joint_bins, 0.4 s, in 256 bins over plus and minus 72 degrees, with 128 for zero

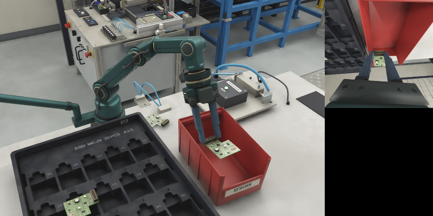R joints -31 36 39 -12 82 40, 404 141 148, 44 2 -90, 14 99 9, 32. Camera 893 -258 712, -70 37 -61, 47 88 0

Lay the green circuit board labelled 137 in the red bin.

129 148 125 130 123 131 70
